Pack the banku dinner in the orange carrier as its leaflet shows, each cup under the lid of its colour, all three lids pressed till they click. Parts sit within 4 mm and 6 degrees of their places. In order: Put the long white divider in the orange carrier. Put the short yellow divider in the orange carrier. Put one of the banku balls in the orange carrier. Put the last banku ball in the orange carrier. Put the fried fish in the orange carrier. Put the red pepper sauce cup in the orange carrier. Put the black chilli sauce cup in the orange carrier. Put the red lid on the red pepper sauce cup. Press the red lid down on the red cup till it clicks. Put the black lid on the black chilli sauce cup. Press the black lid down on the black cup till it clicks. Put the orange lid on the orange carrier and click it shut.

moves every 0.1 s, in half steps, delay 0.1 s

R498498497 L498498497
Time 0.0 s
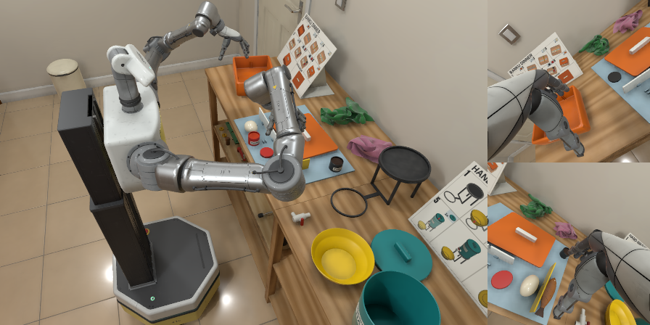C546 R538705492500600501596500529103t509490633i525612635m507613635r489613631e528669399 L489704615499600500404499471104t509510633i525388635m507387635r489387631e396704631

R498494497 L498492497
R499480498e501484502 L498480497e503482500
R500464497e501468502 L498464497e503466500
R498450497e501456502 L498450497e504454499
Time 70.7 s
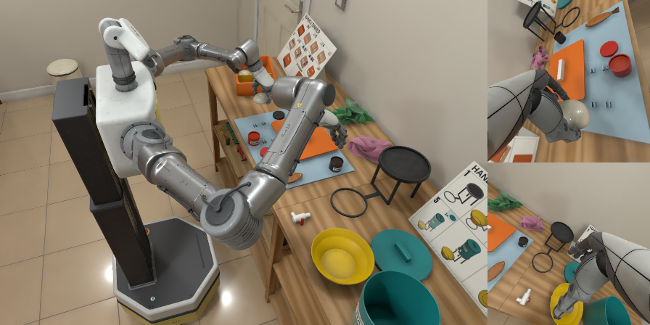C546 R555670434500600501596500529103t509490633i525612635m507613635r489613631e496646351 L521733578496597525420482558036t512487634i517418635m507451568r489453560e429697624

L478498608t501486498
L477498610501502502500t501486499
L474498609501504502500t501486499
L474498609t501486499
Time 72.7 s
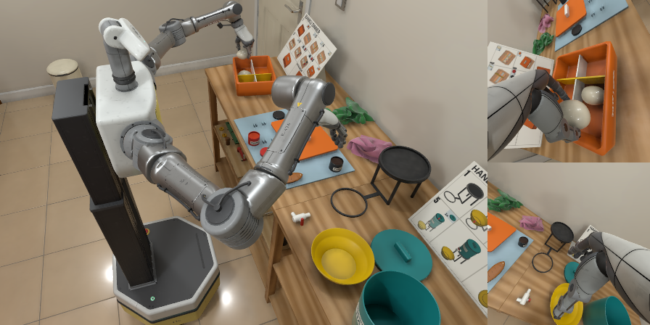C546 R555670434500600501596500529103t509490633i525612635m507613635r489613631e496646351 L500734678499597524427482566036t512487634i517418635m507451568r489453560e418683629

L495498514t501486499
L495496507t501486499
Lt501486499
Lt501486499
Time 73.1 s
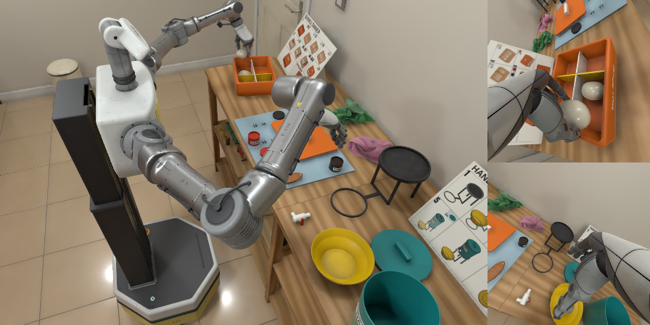C546 R555670435500600501596500529103t509490633i525612635m507613635r489613631e496646351 L500734681499597525427482566036t512487634i517418635m507451568r489453560e421683629

Lt501486498
Lt501486498
Lt501486498
L499496496t501487499
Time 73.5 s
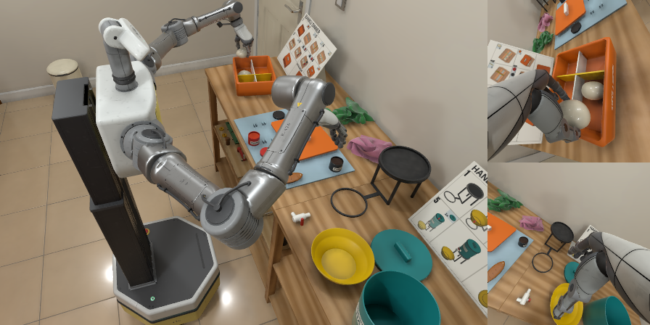C546 R555670434500600501596500529103t509490633i525612635m507613635r489613631e496646351 L499734681499597525427482566036t512487634i517418635m507451568r489453560e420683629

Lt501487499
L499496496t501487499
Lt501486499
Lt501486499
Lt501486499
L498504497500502500500t501486499
L499524498500504500500t501486499
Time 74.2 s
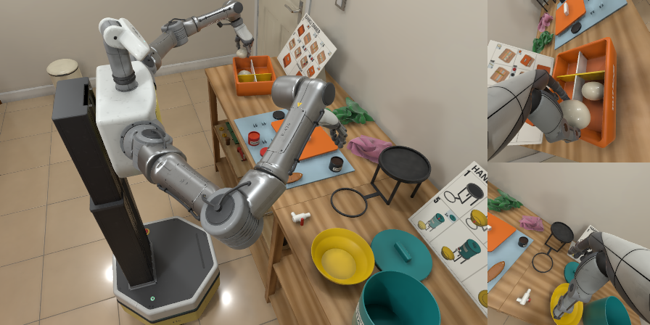C546 R555670434500600501596500529103t509490633i525612635m507613635r489613631e496646351 L500734681499597525427482566036t512487634i517418635m507451568r489453560e420683629

L502542499502506499500t501486499
L500552497t501486499
L498552497t501486499
L498554497t501486499
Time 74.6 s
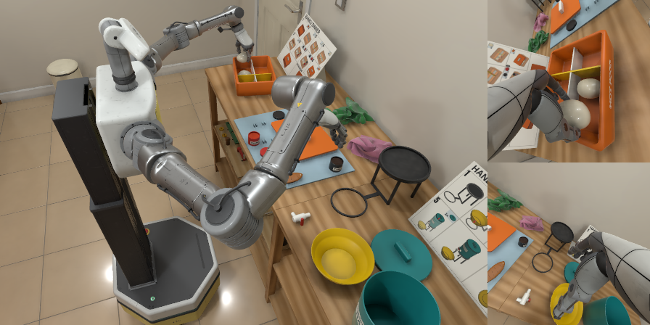C546 R555670434500600501596500529103t509490633i525612635m507613635r489613631e496646351 L500742681500597525429482569036t512487634i517418635m507451568r489453560e422687628

L499548498t501486499
L499536498t501486498
L499526496t501486498
L498520497t501486498
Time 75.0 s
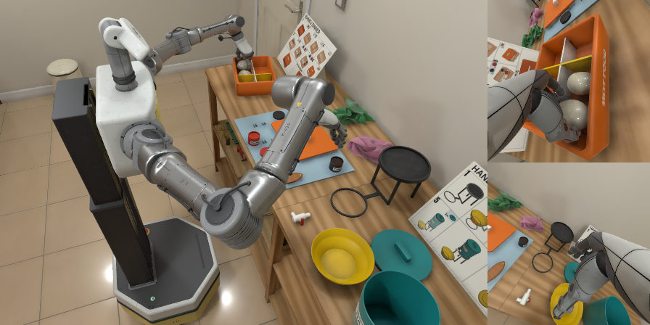C546 R555670434500600501596500529103t509490633i525612635m507613635r489613631e496646351 L500753681500597525429482569036t512487634i517418635m507451568r489453560e424692627

L498512497t501487499
L498504497t501487499
Lt501487499
Lt501486499
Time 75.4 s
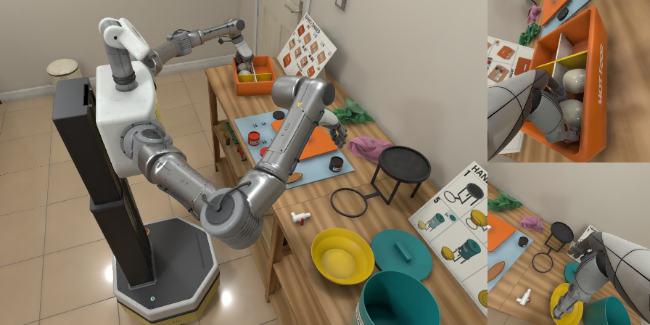C546 R555670434500600501596500529103t509490633i525612635m507613635r489613631e496646351 L500757681500597525429482569036t512487634i517418635m507451568r489453560e425694626

L498494497t501486499
L498496497t500492500i500508499
L498498497t500499500i500501500
L498498497498500501500t500501500i500499500
hold
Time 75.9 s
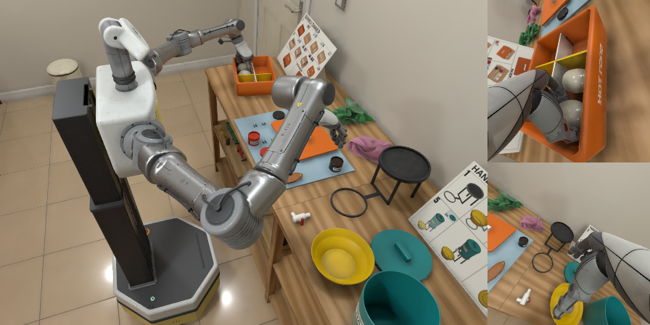C546 R555670434500600501596500529103t509490633i525612635m507613635r489613631e496646351 L500757681500597525429482569037t512488634i516417636m507451568r489453560e424694626

Lt500501500i500499500
hold
L496490495t499503500i500497500e500492503
L497480492
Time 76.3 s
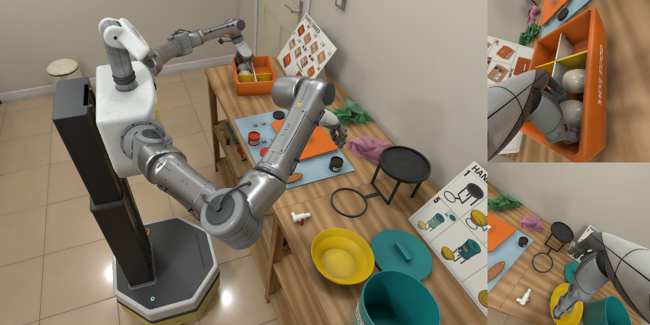C546 R555670434500600501596500529103t509490633i525612635m507613635r489613631e496646351 L500757681499597525430482569040t512489634i516416636m507451568r489453560e425694626

L498468491t500501500
L498454491
L498442491t500498500i500497500m500501505r500502505
L497430492t500497500m500502508r500503507
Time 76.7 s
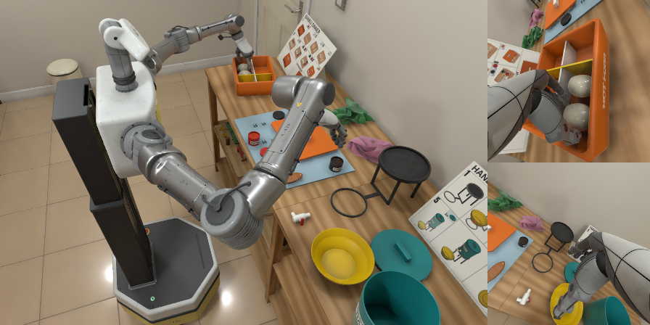C546 R555670434500600501596500529103t509490633i525612635m507613635r489613631e496646351 L500749680499597525429482569042t512491634i516413636m507451568r489453560e422690627

L496430495m500502508r500503507
L500444497500500500500m500500506r500501506
L502464496t500499500m500500504
L500484497m500500503
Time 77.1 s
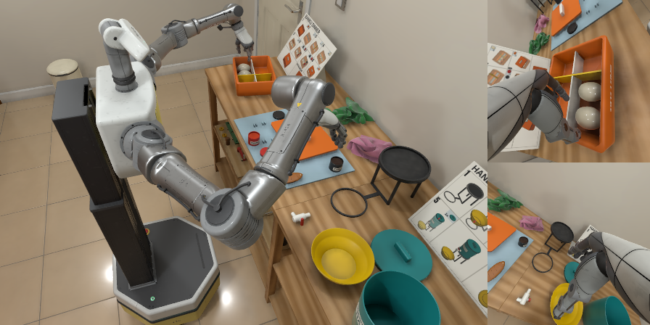C546 R555670434500600501596500529103t509490633i525612635m507613635r489613631e496646351 L500736679500597525430482569040t512489634i516411636m507453578r489456569e420685629

L499494498m500500502r500500501
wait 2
Li500499500
Lt499504501i500494501
Lt498512501i500486501
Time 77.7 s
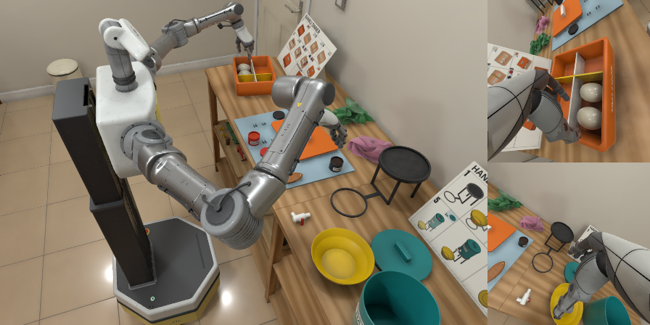C546 R555670434500600501596500529103t509490633i525612635m507613635r489613631e496646351 L500735679499597525430482569040t512488634i516411636m507453580r489456571e421684629

Lt497518500i500481499
Lt497516498i500485498
hold
hold
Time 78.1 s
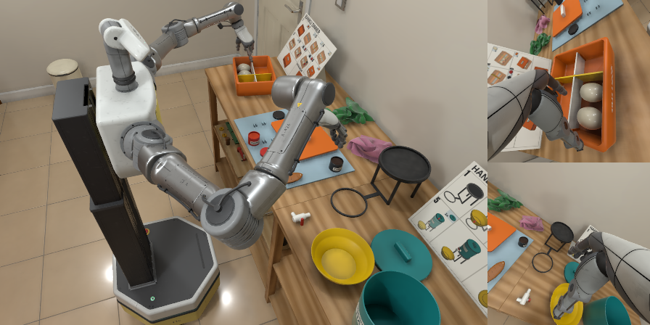C546 R555670434500600501596500529103t509490633i525612635m507613635r489613631e496646351 L500736679499597525430482569068t509506634i516391635m507453580r489456571e421684629

hold
Lt500501500
hold
L499498496t500496500i500506501
L500498487t501493501i500510502
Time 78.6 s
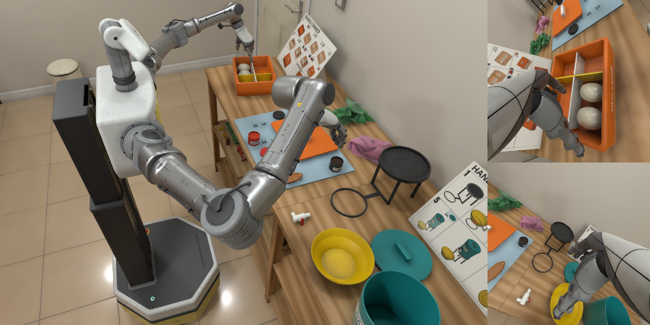C546 R555670434500600501596500529103t509490633i525612635m507613635r489613631e496646351 L500736679499597525430482569073t509510633i516388634m507453580r489456571e421684629

L503496478t501490501i500511501
L502496473500502500500t501492500i500511500
L504496469t501496499i500510497
L509496460497502500500t501496499i500510494
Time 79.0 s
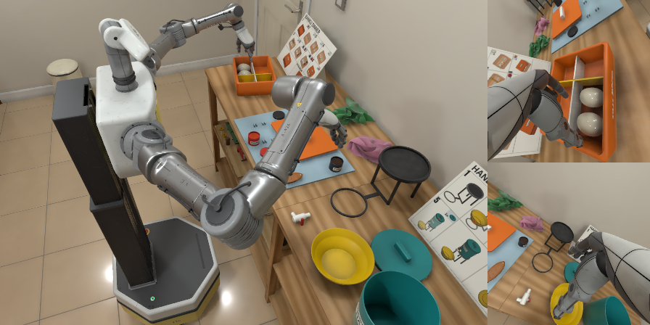C546 R555670434500600501596500529103t509490633i525612635m507613635r489613631e496646351 L501735675499597525430482569054t510499634i516404635m507453580r489456571e418684629

L512498447497504500500t501493499i500509491e491500502
L519500424497506500500t502491496i500507493e484500502
L522500402496506498500t502490493i500504495
L523496390494506499500t502491490i500503497
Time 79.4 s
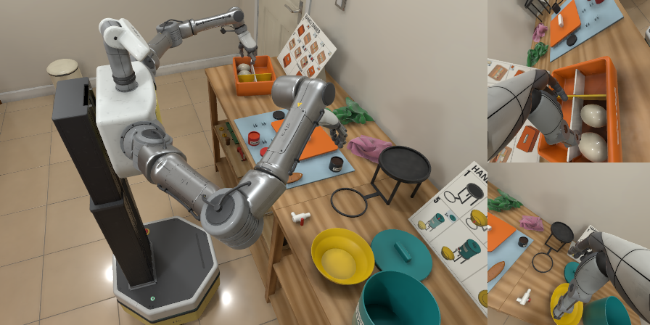C546 R555670434500600501596500529103t509490633i525612635m507613635r489613631e496646351 L505736661500597524432482572039t512490631i516416626m507453580r489456571e414684630

L524494387494508499500t501494496i500501500
L526496388494508499500t500497501i501505498m500500499r500500499
L528498389494508499500t500500499i500501499m499500500r500500501
L530498390494508499500t501498496m500500501r500500501
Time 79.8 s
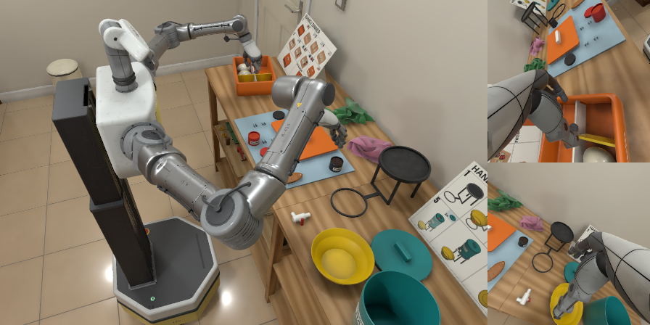C546 R555670434500600501596500529103t509490633i525612635m507613635r489613631e496647351 L511735637501598521436485575030t514483627i517420623m507453580r489456570e411686630

L530496390493508501500t500499499i500501500m500500501
L529496391493506501500t500496501i501506499m500500497r500500497
L527498392494506499500t500499499i500499501m500500499r500501500
L527498392496508501500i499496501m500500501r500500501
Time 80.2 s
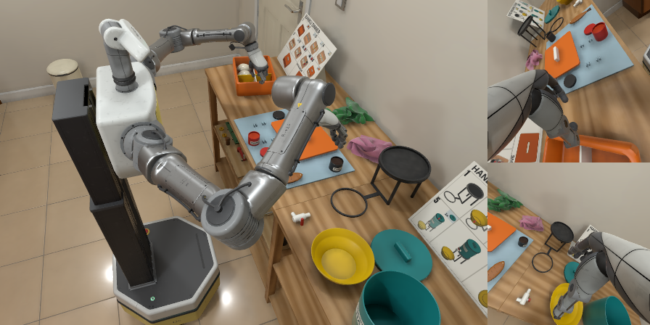C546 R555670434500600501596500529103t509490633i525612635m507613635r489613631e496647351 L517735614502598517440487579025t514480625i517423623m506453579r489456570e416690629

L527496392496508501500m500500502
L527498395494508499500e550518483
L527500395494508499500
L529500394494508499500
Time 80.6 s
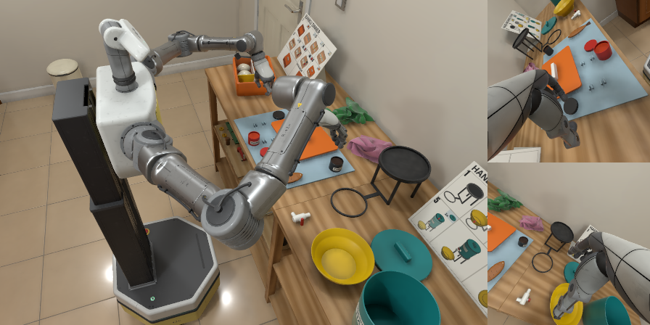C546 R555670434500600501596500529103t509490633i525612635m507613635r489613631e496647351 L524735591502599514445489583028t515480622i516418624m507453580r489456572e426694626

L530500393494506499500
L529498391496506501500
L529498391497508500500
L529498394496508498500
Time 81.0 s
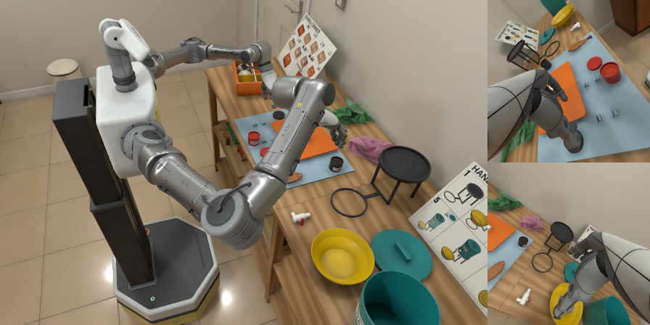C546 R555670434500600501596500529103t509490633i525612635m507613635r489613631e496646351 L530735567502599512449491586028t515480622i516418624m507453580r489456572e439699620

L527498395494508499500
L527498395496508501500
L529500394496506501500
L530502393494506499500
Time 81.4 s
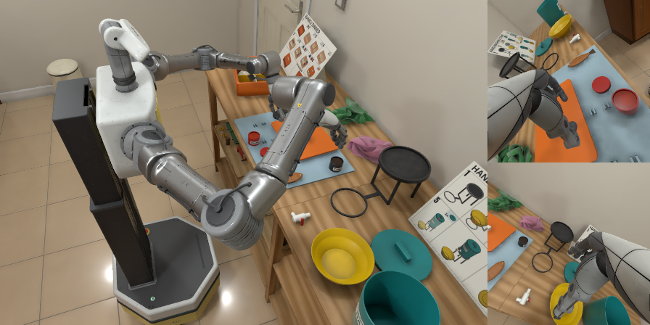C546 R555670434500600501596500529103t509490633i525612635m507613635r489613631e496646351 L537735544501600509455493589028t515480622i516418624m507453580r489456572e454703610

L531500394496508498500
L529498394496508498500
L526498393496506501500
L524496395496506501500
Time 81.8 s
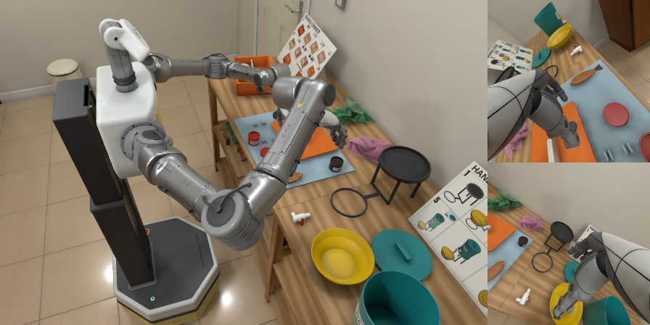C546 R555670434500600501596500529103t509490633i525612635m507613635r489613631e496646351 L544736520501600506459495591028t515480622i516418624m507453580r489456572e468705597

L527496395494508499500
L526498393494508499500
L525502396494506499500
L522522409496506498500
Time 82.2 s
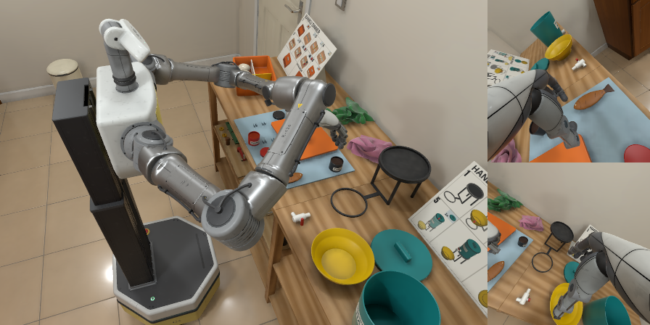C546 R555670434500600501596500529103t509490633i525612635m507613635r489613631e496646351 L550736496500600503465497593028t515480622i516418624m507453580r489456572e481705580

L517544428496504498500
L508552458
L500550487499500498500
L498530501
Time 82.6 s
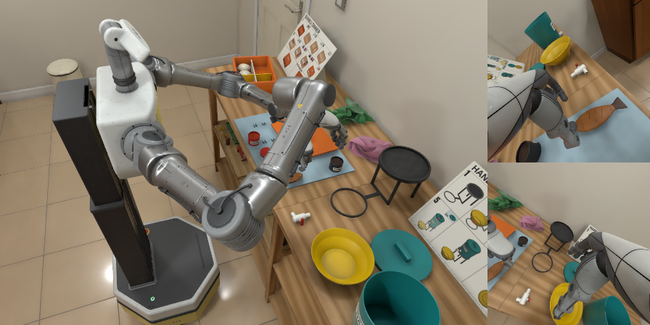C546 R555670434500600501596500529103t509490633i525612635m507613635r489613631e496646351 L553745483499600501467499594028t515480622i516418624m507453580r489456572e485708567

hold
hold
hold
hold
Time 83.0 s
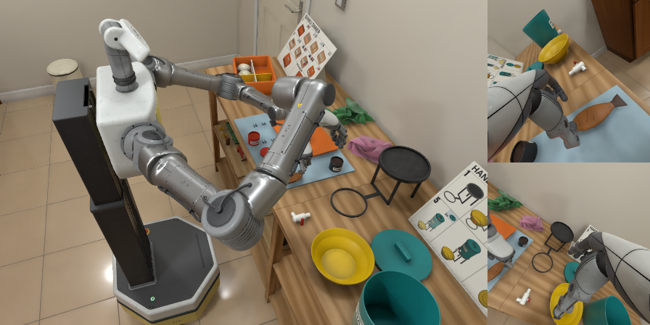C546 R555670434500600501596500529103t509490633i525612635m507613635r489613631e496646351 L553748483500600501467499594028t515480622i516418624m507453580r489456572e485711566

hold
L497500505
hold
hold
hold
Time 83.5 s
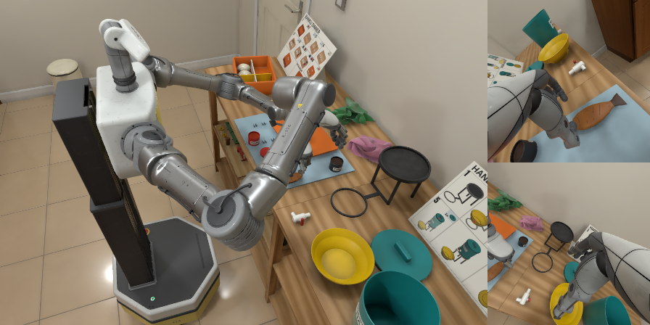C546 R555670434500600501596500529103t509490633i525612635m507613635r489613631e496646351 L553748483500600501467499594028t515480622i516418624m507453580r489456572e484711567

L498520501500502500500
L500542503
L500552503
L500550500
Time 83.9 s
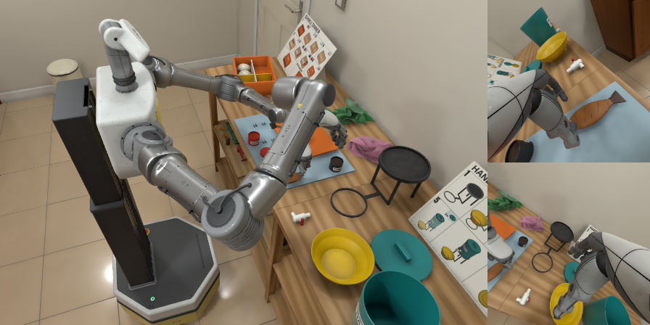C546 R555670434500600501596500529103t509490633i525612635m507613635r489613631e496646351 L554752483500600501468499595028t515480622i516418624m507453580r489456572e484713566

L499540498
L497530500
L496522501
L497516502
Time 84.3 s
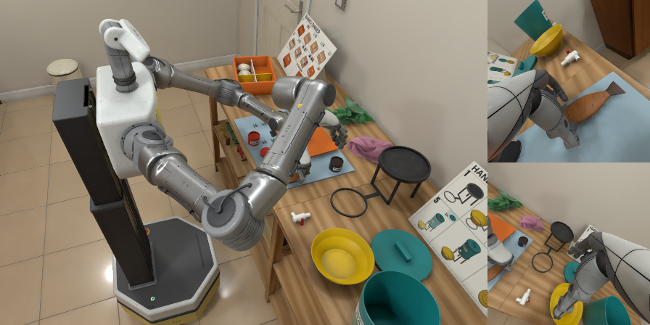C546 R555670434500600501596500529103t509490633i525612635m507613635r489613631e496646351 L554762483499600501468499595028t515480622i516418624m507453580r489456572e482717564

L498508501
hold
hold
hold
